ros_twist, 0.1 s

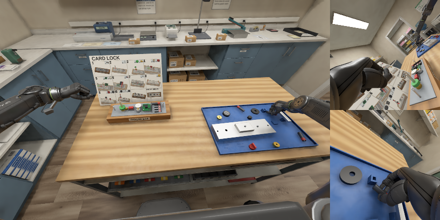R 523 -686 31, 4 -2 -100, 88 -47 5, 10, tips 12 28 104, 19 51 105, 5 51 105, -8 33 49, -18 33 44. L 597 319 171, 29 -62 -73, -24 69 -68, 0, tips 29 -54 85, 17 -35 54, 4 -34 54, -8 -32 49, -19 -32 46. Base. Head -5 48. Camera 133 -8 553, 66 -6 -75, -9 -100 0

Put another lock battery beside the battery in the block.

right_twist: {linear: {x: -0.001, y: -0.001, z: 0.057}, angular: {x: 0.00, y: 0.00, z: 0.00}}
right_gripper: {position: 0.000}
right_thumb: {thumb_x: 0.000, thumb_y: 0.000, thumb_z: 0.000}
right_index: {index_x: 0.000, index_y: 0.000, index_z: 0.000}
right_middle: {middle_x: 0.000, middle_y: 0.000, middle_z: 0.000}
right_ring: {ring_x: 0.000, ring_y: 0.000, ring_z: 0.000}
right_little: {little_x: 0.000, little_y: 0.000, little_z: 0.000}
left_twist: {linear: {x: 0.000, y: 0.000, z: 0.000}, angular: {x: 0.00, y: 0.00, z: 0.00}}
left_gripper: {position: 0.000}
left_thumb: {thumb_x: 0.000, thumb_y: 0.000, thumb_z: 0.000}
left_index: {index_x: 0.000, index_y: 0.000, index_z: 0.000}
left_middle: {middle_x: 0.000, middle_y: 0.000, middle_z: 0.000}
left_ring: {ring_x: 0.000, ring_y: 0.000, ring_z: 0.000}
left_little: {little_x: 0.000, little_y: 0.000, little_z: 0.000}
cmd_vel: {linear: {x: 0.000, y: 0.000}, angular: {z: 0.00}}
head: {pan: 0.00, tilt: 0.00}
